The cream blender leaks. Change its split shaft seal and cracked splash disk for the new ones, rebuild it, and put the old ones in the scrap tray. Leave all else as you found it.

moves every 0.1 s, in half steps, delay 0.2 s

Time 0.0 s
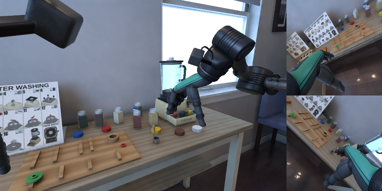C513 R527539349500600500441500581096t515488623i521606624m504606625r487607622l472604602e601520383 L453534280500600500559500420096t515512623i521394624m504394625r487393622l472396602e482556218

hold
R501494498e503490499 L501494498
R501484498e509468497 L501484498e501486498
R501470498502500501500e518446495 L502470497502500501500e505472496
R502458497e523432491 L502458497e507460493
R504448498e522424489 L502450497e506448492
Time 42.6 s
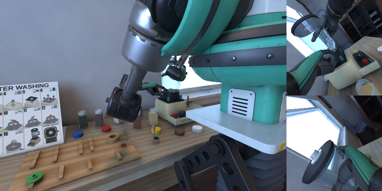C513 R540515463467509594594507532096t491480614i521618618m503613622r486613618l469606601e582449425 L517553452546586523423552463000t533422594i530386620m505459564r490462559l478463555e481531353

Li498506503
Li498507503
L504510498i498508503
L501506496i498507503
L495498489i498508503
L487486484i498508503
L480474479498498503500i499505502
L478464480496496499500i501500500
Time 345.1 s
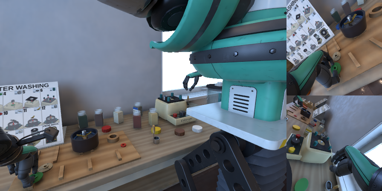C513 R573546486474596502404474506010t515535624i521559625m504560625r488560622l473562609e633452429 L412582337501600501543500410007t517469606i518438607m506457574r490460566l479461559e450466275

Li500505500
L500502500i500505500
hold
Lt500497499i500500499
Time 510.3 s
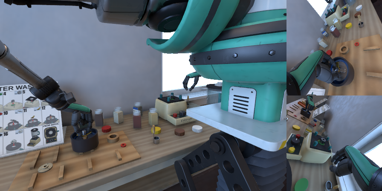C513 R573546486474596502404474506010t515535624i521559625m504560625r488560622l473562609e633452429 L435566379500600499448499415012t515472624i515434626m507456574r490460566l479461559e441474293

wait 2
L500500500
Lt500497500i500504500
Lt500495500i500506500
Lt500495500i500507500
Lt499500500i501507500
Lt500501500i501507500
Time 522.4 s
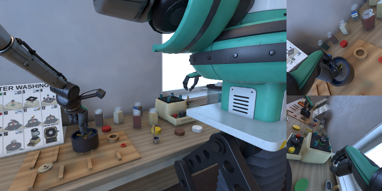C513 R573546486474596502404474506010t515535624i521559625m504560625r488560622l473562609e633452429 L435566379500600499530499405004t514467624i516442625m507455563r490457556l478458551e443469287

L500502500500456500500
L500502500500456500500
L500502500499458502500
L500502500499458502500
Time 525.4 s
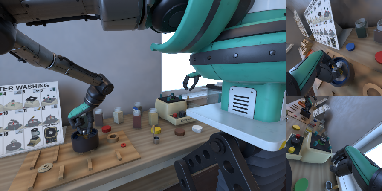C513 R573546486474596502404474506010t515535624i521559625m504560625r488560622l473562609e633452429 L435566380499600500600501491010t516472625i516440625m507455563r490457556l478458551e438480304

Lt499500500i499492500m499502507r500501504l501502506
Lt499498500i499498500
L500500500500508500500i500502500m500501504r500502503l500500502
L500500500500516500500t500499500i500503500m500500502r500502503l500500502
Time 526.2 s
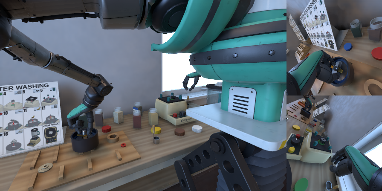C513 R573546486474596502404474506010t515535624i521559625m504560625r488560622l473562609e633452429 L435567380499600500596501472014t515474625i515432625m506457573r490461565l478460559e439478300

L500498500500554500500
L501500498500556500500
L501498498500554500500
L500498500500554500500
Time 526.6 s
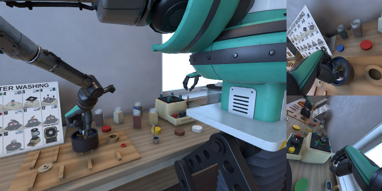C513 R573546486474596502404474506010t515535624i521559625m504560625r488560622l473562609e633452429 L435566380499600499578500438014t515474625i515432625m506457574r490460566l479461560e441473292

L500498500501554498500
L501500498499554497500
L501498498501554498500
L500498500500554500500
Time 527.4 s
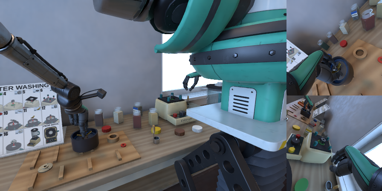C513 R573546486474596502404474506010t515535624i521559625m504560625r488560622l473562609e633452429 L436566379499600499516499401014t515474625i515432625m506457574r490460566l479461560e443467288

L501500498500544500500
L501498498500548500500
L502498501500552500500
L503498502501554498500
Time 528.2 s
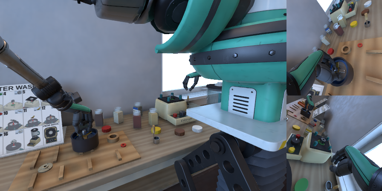C513 R573546486474596502404474506010t515535624i521559625m504560625r488560622l473562609e633452429 L435566379500600500451500413014t515474625i515432625m506457574r490460566l479461560e441472293

L500498500
hold
hold
L497500501
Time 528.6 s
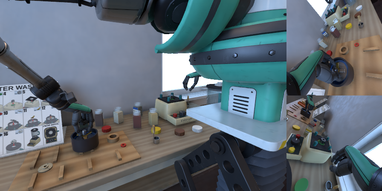C513 R573546486474596502404474506010t515535624i521559625m504560625r488560622l473562609e633452429 L435566379500600500448500414014t515474625i515432625m506457574r490460566l479461560e441472293

hold
L496500502
L498500503
hold
hold
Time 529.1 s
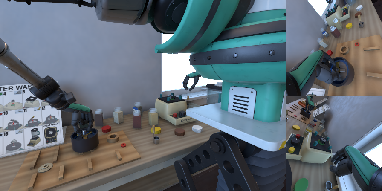C513 R573546486474596502404474506010t515535624i521559625m504560625r488560622l473562609e633452429 L435566380500600500448500414014t515474625i515432625m506457574r490460566l479461560e440473294

L498498499
hold
hold
hold
Lt500497500i500502500
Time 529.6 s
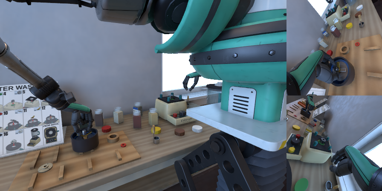C513 R573546486474596502404474506010t515535624i521559625m504560625r488560622l473562609e633452429 L434566380500600500448500414014t515474625i515432625m506457574r490460566l479461560e440473294

Lt500495500i500504500
Lt500495500i500504500
Lt499500500i500504500
Li500504500
Li500505500
Lt500501500i501505500
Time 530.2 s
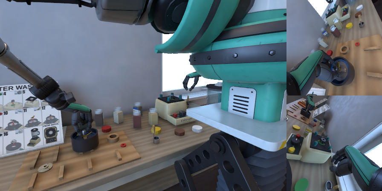C513 R573546486474596502404474506010t515535624i521559625m504560625r488560622l473562609e633452429 L434566379500600500448500414009t515471625i515437625m506457574r490460566l479461560e440472294

Li501505500
L500500500t500494499i500504499l500500499
Lt501489497i501507497m500500498r500500498l500500498
Lt501484496i502512495m500500497r500500497l500500497
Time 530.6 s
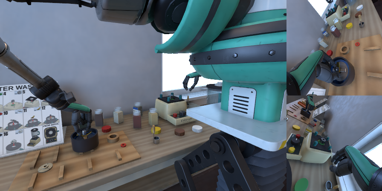C513 R573546486474596502404474506010t515535624i521559625m504560625r488560622l473562609e633452429 L435566380500600500448500414008t515472625i516441626m506457574r490460566l479461560e440473294

Lt501488497i502510496m500500497r500500497
Lt500488497i502511496m500500497r500500497l501500497
L502500501m500500497r500500497
L500502500m500500497r500500497l501499498
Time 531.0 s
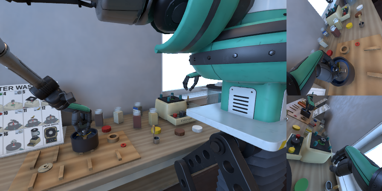C513 R573546486474596502404474506010t515535624i521559625m504560625r488560622l473562609e633452429 L434566380500600500448500414004t516468624i516442625m506457571r490460563l479461557e440473294

L500502500t501488496m500500497r500500497l500500498
Li502512496m500500497l500500498
L500502500t501487496m500500497r500499498l500500498
Lm500500497l500499498
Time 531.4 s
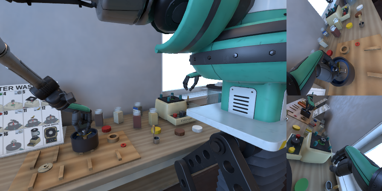C513 R573546486474596502404474506010t515535624i521559625m504560625r488560622l473562609e633452429 L434566380500600500448500414003t515468624i516442625m507456567r491460559l479461554e440473294

Lr499499499
Lm500499498r499499499l500499499
L500502500500496500500
L500502500500488500500
L501502498500476500500t502487496r500499499l500499499
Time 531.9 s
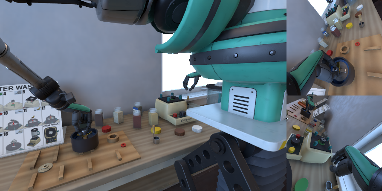C513 R573546486474596502404474506010t515535624i521559625m504560625r488560622l473562609e633452429 L434566380500600500448500414004t515468624i517443625m507456563r490459557l479460552e440473294

L501502498499466502500
L501502498500460500500
L501500498500458500500
L501502498500458500500
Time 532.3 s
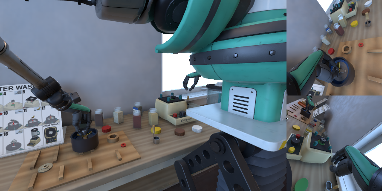C513 R573546486474596502404474506010t515535624i521559625m504560625r488560622l473562609e633452429 L435566380499600499465499406004t514468624i517443625m507455563r490458556l478458551e441470291

L499502497500458500500
L500502500500458500500
L501502498500458500500
L501500498500456500500t505487496r500499500
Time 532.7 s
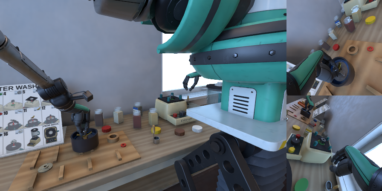C513 R573546486474596502404474506010t515535624i521559625m504560625r488560622l473562609e633452429 L435566380500600500493500400003t514468624i517443625m507455563r490458556l478458551e442467290

L501500498500456500500
L500502500500456500500
L500502500499458502500
L500500500499456502500
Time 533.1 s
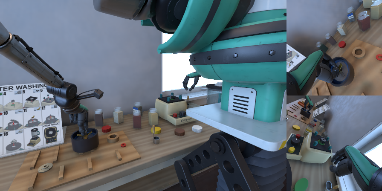C513 R573546486474596502404474506010t515535624i521559625m504560625r488560622l473562609e633452429 L435566379500600499523500403004t515468624i517443625m507455563r490457556l478458551e443467288

L500502500502456501500
L500502500502456501500
L500500500500456500500
L499502502498456499500
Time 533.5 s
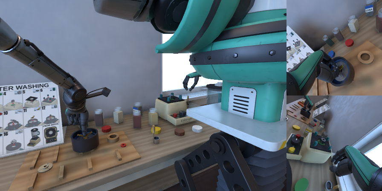C513 R573546486474596502404474506010t515535624i521559625m504560625r488560622l473562609e633452429 L435566379500600500551500414003t516468624i517443625m507455563r490457556l478458551e442469289

L499502502500458500500
L500500500499458502500
L500502500500458500500
L500502500500456500500
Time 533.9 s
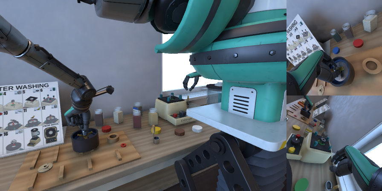C513 R573546486474596502404474506010t515535624i521559625m504560625r488560622l473562609e633452429 L435566380500600500574500433004t516468624i517443625m507455563r490457556l478458551e441472292

L500500500500456500500
L500502500498458499500
L500502500498458499500
L500502500499458502500
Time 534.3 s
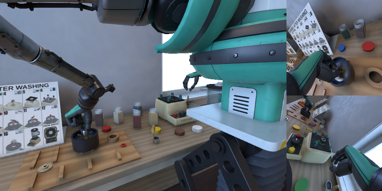C513 R573546486474596502404474506010t515535624i521559625m504560625r488560622l473562609e633452429 L435566380500600501591501458004t516468624i517443625m507455563r490457556l478458551e439476297

L500502500499462502500
L500502500498470499500
L500502500498480499500
hold
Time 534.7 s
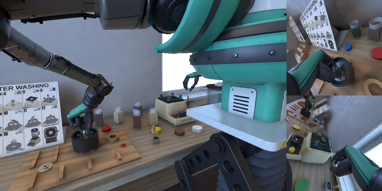C513 R573546486474596502404474506010t515535624i521559625m504560625r488560622l473562609e633452429 L435566380499600500599501484004t516468624i517443625m507455563r490457556l478458551e438480302

hold
hold
Lt502493498i500506498
Lt500501500i500501500
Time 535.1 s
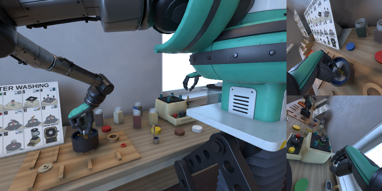C513 R573546486474596502404474506010t515535624i521559625m504560625r488560622l473562609e633452429 L435566380499600500600501490004t516468624i517443625m507455563r490457556l478458551e438481303

Li500499500
Lt500501500i500498500
Lt500502500i500498500
Lt500503500i500497500
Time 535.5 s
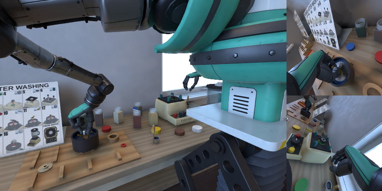C513 R573546486474596502404474506010t515535624i521559625m504560625r488560622l473562609e633452429 L435566380499600500600501490006t516470624i516442625m507455563r490457556l478458551e438481303

Lt500505500i499492500m500500503r500502503l500501503
Li499490500m500500505r500503504
L500500500500498500500i498489500m500503506r500500505l501502506
Li498491501m500501506r500501504l500501504
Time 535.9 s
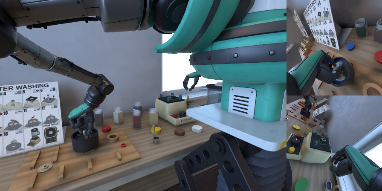C513 R573546486474596502404474506010t515535624i521559625m504560625r488560622l473562609e633452429 L435566380499600500599501490013t515474624i516437624m507456566r490459559l478459553e438481303

L500500500500504500500t500499500i499497501m500500505r500500502l500500503
L500500500500512500500i500503500m499499504r500500502l500500502
L500500500500524500500i501504500r500500502
L498500499500536500500r500500502
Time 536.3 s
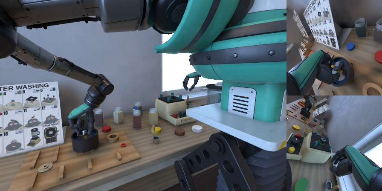C513 R573546486474596502404474506010t515535624i521559625m504560625r488560622l473562609e633452429 L435567380499600500599501487016t515474624i515429625m507457573r490459563l478460558e438481302

L499498497500546500500i500502500r500500502l501500501
L500498500500552500500r500500502
L500498500500554500500
L500500500501556498500l500500501
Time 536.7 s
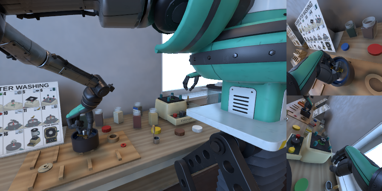C513 R573546486474596502404474506010t515535624i521559625m504560625r488560622l473562609e633452429 L435567380499600499589501454014t515474624i515432625m506457574r490459566l479461559e439476297

L501498498501556498500
L500498500500554500500
L499498502500554500500
L499500502501554498500
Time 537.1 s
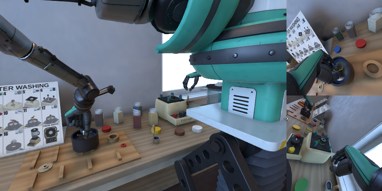C513 R573546486474596502404474506010t515535624i521559625m504560625r488560622l473562609e633452429 L435566380499600499569500427014t515474624i515432625m506457574r490459566l479461560e441471291

L500500500501554498500
L500500500500554500500
L498498499498552499500
L498498499500548500500
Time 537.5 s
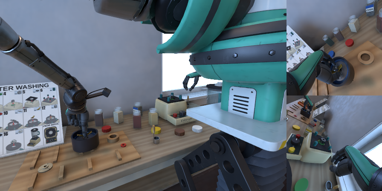C513 R573546486474596502404474506010t515535624i521559625m504560625r488560622l473562609e633452429 L435567380499600499536500407014t515474624i515432625m506457574r490459566l479461560e442467289

L500498500500544500500
L500500500500542500500
L500500500500540500500
L500500500500540500500
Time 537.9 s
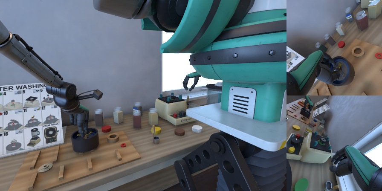C513 R573546486474596502404474506010t515535624i521559625m504560625r488560622l473562609e633452429 L435566379499600499506499400014t515474624i515432625m506457574r490459566l479461560e442465290

L502500501500546500500
L502498501501552498500
L502498501501554498500
L501498503501550498500
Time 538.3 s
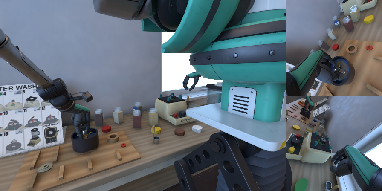C513 R573546486474596502404474506010t515535624i521559625m504560625r488560622l473562609e633452429 L435567379499600499475499403014t515474624i515432625m506457574r490459566l479461560e441468291

L502500501498538499500
L500500500500524500500
L500500500500512500500
hold
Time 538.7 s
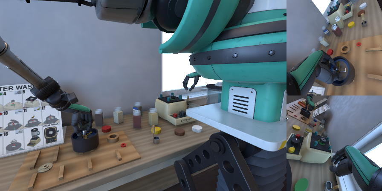C513 R573546486474596502404474506010t515535624i521559625m504560625r488560622l473562609e633452429 L435566380499600500449499414014t515474624i515432625m506457574r490459566l479461560e440472294

hold
Lt499501500
Lt499496500i500504500
hold
Li500505500
Lt499502500i500505500
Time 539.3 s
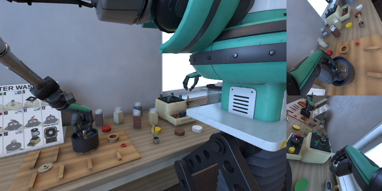C513 R573546486474596502404474506010t515535624i521559625m504560625r488560622l473562609e633452429 L435566380499600500448499415012t516473624i515434625m506457574r490459566l479461560e440472294

Li500505500
Li500505500
Lt499499500i500501500
Lt500494499i501505498r500500499l500500499
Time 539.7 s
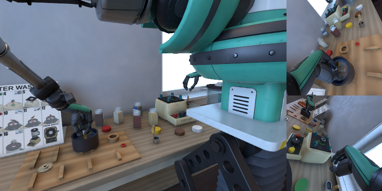C513 R573546486474596502404474506010t515535624i521559625m504560625r488560622l473562609e633452429 L435566380499600500448499415010t515473624i515440626m506457574r490459566l479461560e440472294

Lt501489498i502509497m500500497r500500497l500500497
Lt501486496i502513495
Lt500490497i501510496m500500497r500500497l501500497
L500500500t500492498i501508497m500500497r500500497
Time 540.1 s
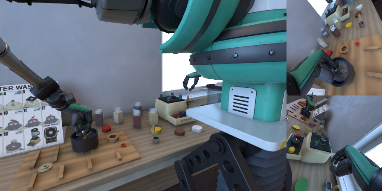C513 R573546486474596502404474506010t515535624i521559625m504560625r488560622l473562609e633452429 L434566380499600500448499415005t516470624i516442625m506456572r490459564l479461557e440472294

Lm500500497r500500497l501499498
L500502500m500500497r500500497l500500498
Lt500491498m500500497r500500497l500500498
hold
L500502500t500490498i501508498m500500497r500499498l500499498
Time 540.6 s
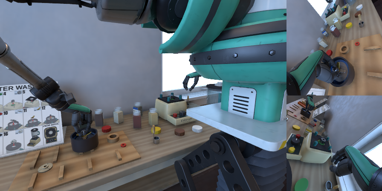C513 R573546486474596502404474506010t515535624i521559625m504560625r488560622l473562609e633452429 L434567380499600500448499415005t516470624i516443625m506456566r490460558l479460553e440473294

Lt500489497i502510497
L500502500500496500500t500488496i502511496m500500497r499499498
L500502500500492500500t500487496i502512495m500499498r499499499l500499499
L500502500500482500500
L500502500500470500500r500499499
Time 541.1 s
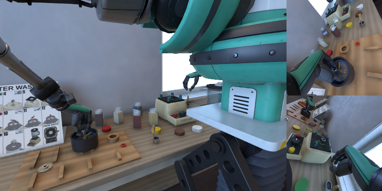C513 R573546486474596502404474506010t515535624i521559625m504560625r488560622l473562609e633452429 L434567380499600500450499413005t516469624i516443625m506456563r490458557l479459552e440472294

L499502497500462500500
L501502498500458500500
L498500499500458500500
L500500500500458500500t504488496i502511496r500499500
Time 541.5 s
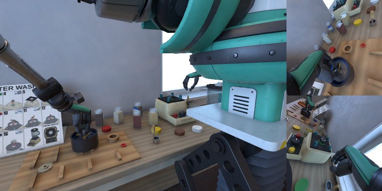C513 R573546486474596502404474506010t515535624i521559625m504560625r488560622l473562609e633452429 L435567380499600499472499404005t513469624i516444624m506455563r490458556l478458551e441469292

L501502498500458500500
L503502499500458500500t505492498i501507498
L501502498500456500500t505491498i501508498
L501500498500456500500t505489498i501510497
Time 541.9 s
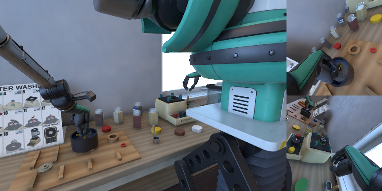C513 R573546486474596502404474506010t515535624i521559625m504560625r488560622l473562609e633452429 L435567380500600499501499400005t513469623i517443624m506455563r490457556l478458551e442466291

L500500500502456501500t505488497i502511496
L500502500502456501500
L500502500500456500500t504487496i502512495
L500502500500456500500i501512496
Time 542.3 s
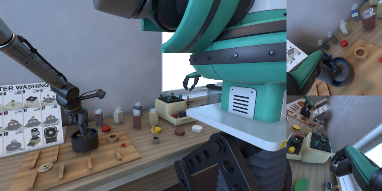C513 R573546486474596502404474506010t515535624i521559625m504560625r488560622l473562609e633452429 L435567379500600500534500406004t515469624i517444625m506455563r490457556l478458551e442466290

L500502500500456500500
L500502500500456500500
L500502500499456502500
L500502500499456502500
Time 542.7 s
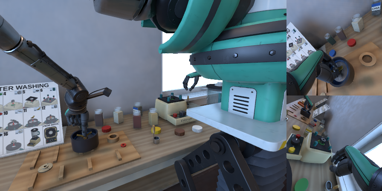C513 R573546486474596502404474506010t515535624i521559625m504560625r488560622l473562609e633452429 L435567380500600500558500418004t515469624i516444625m506455563r490457556l478458551e442468290

L500502500500458500500
L502502501500458500500
L500502500498456499500
L500502500498456499500
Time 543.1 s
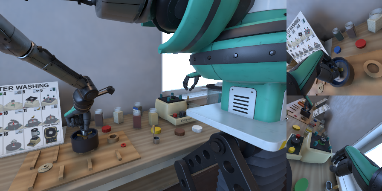C513 R573546486474596502404474506010t515535624i521559625m504560625r488560622l473562609e633452429 L435567380499600501579501439004t515469624i516444625m506455563r490457556l478458551e441472293

L500502500497456501500
L501502498499456502500
L501502498500458500500
L501502498498458499500
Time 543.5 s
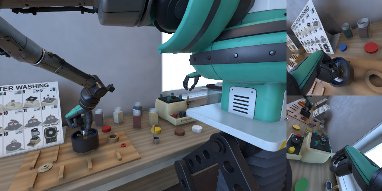C513 R573546486474596502404474506010t515535624i521559625m504560625r488560622l473562609e633452429 L435567380499600501594501465004t515469624i516444625m506455563r490457556l478458551e439477298

L500504500498466499500
L500502500497476501500
L501502498497486501500
hold
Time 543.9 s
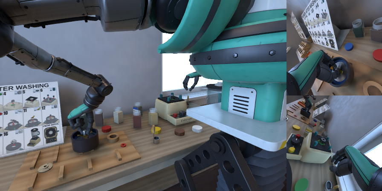C513 R573546486474596502404474506010t515535624i521559625m504560625r488560622l473562609e633452429 L435567380499600501599501488004t515469624i516444625m506455563r490457556l478458551e439482302

hold
L500500500500500500500t503491498i501509497
Lt501497499i500502499
Lt500501500i500499500
Lt500501500i500499500
Lt500502500i500498500
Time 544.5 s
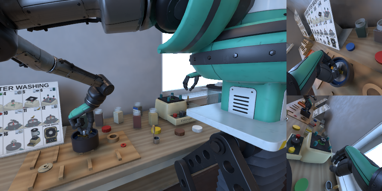C513 R573546486474596502404474506010t515535624i521559625m504560625r488560622l473562609e633452429 L435567380499600500600501491007t515470624i516442625m506455563r490457556l478458551e439482302

Lt500502500i499498500
Lt500505500i499492500m500500502r500501502l500501501
Lm500502504r500502503
Li500494500m500501507r500503504l500502505
Lt500500501m500500505r500501506l500501504
